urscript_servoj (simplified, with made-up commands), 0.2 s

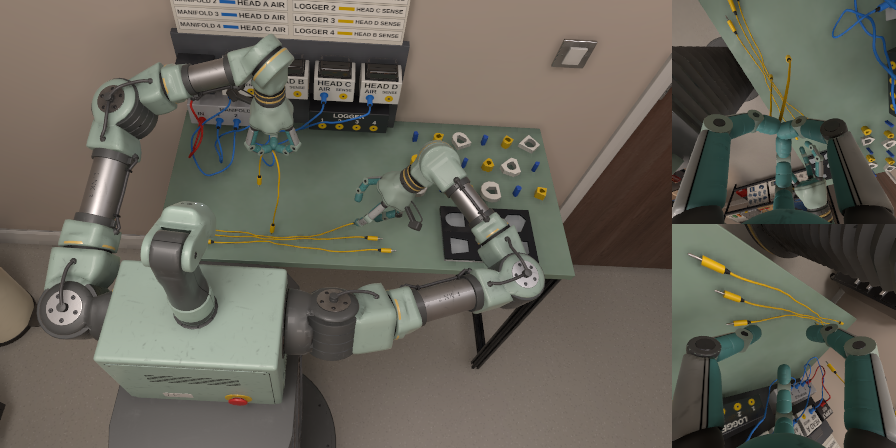R joints 65 74 -55 114 144 -99 -22, 396 -294 998, -1 55 -84, -1 84 55, 59, tips 0 -38 147, 32 19 146, -32 19 146. L joints 110 0 -77 79 -123 135 38, 442 -79 1155, 0 0 -100, 100 8 0, 1, tips 0 -1 132, 11 -7 132, -11 -7 131. Torso joints 352. Base. Camera -296 -199 2035, 53 -2 -85, 4 -100 5
right: servoj([1.1364, 1.2916, -0.9608, 1.9875, 2.5192, -1.7217, -0.3787])
right: rq_move(150)
right: set_thumb([0.000, -0.038, 0.147])
right: set_index([0.032, 0.019, 0.146])
right: set_middle([-0.032, 0.019, 0.146])
left: servoj([1.9197, -0.0087, -1.3381, 1.3714, -2.1387, 2.3485, 0.6669])
left: rq_move(252)
left: set_thumb([0.000, -0.001, 0.132])
left: set_index([0.011, -0.007, 0.132])
left: set_middle([-0.011, -0.007, 0.131])
set_torso([0.352])
set_base([0.000, 0.000, 0.0000])

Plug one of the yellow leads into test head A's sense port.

right: servoj([1.1374, 1.2901, -0.9612, 1.9869, 2.5189, -1.7226, -0.3773])
right: rq_move(149)
right: set_thumb([0.000, -0.038, 0.146])
left: servoj([1.9595, 0.0705, -1.3471, 1.4160, -2.1011, 2.3687, 0.5871])
left: rq_move(255)
left: set_thumb([0.000, -0.003, 0.131])
left: set_index([0.008, -0.005, 0.130])
left: set_middle([-0.008, -0.005, 0.129])
set_base([0.000, 0.000, -0.0002])
